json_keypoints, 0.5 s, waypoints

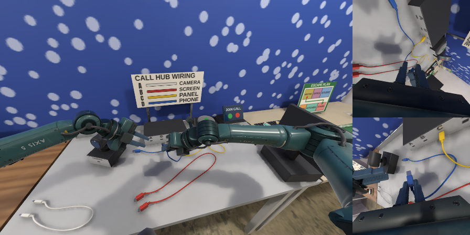R 464 -49 134, 45 57 -69, 20 -82 -54, 14. L 497 39 163, 22 -67 -71, 47 -57 68, 21. Base. Camera 117 -18 505, 83 -17 -53, -20 -98 0
{"right": {"points": [410.8, -117.2, 217.0, 461.0, -35.2, 143.2, 467.7, -62.7, 124.8]}, "left": {"points": [470.3, 119.5, 247.9, 506.3, 27.7, 176.4, 487.1, 50.7, 148.8]}, "base": [0.0, 0.0, 0.000]}

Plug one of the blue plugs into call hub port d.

{"right": {"points": [446.7, -137.8, 192.7, 508.6, -91.4, 100.4, 510.9, -110.8, 94.5]}, "left": {"points": [500.7, 114.4, 251.2, 544.3, 60.4, 151.2, 509.4, 75.2, 136.3]}}
